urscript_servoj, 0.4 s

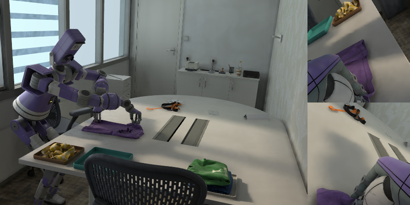R joints 103 -8 -79 41 80 -45 -20, 627 182 35, 3 6 -100, 47 88 7, 0, tips 15 38 124, 21 51 126, 3 49 126, -12 47 122. L joints 90 72 -86 137 68 -45 -9, 332 136 27, -1 4 -100, -28 96 4, 0, tips 16 -37 126, 22 -52 126, 5 -52 125, -13 -47 121. Torso joints 333. Base. Camera 1359 -1879 782, -27 93 -26, 95 29 6
servoj([1.8058, -0.1349, -1.3750, 0.7127, 1.3969, -0.7817, -0.3448]) # right
rq_move(255) # right
set_thumb([0.015, 0.038, 0.124]) # right
set_index([0.021, 0.051, 0.126]) # right
set_middle([0.003, 0.049, 0.126]) # right
set_ring([-0.012, 0.047, 0.122]) # right
servoj([1.5769, 1.2638, -1.5055, 2.3971, 1.1889, -0.7800, -0.1528]) # left
rq_move(255) # left
set_thumb([0.016, -0.037, 0.126]) # left
set_index([0.022, -0.052, 0.126]) # left
set_middle([0.005, -0.052, 0.125]) # left
set_ring([-0.013, -0.047, 0.121]) # left
set_torso([0.333])
set_base([0.000, 0.000, 0.0000])

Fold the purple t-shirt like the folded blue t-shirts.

servoj([1.8575, -0.0498, -1.4655, 0.8462, 1.4487, -0.7535, -0.2509]) # right
set_thumb([0.019, 0.066, 0.111]) # right
set_index([0.019, 0.034, 0.117]) # right
set_middle([0.005, 0.039, 0.120]) # right
servoj([1.6178, 1.2266, -1.4888, 2.4095, 1.2169, -0.8602, -0.1308]) # left
rq_move(254) # left
set_thumb([0.019, -0.072, 0.110]) # left
set_index([0.019, -0.032, 0.117]) # left
set_middle([0.005, -0.043, 0.121]) # left
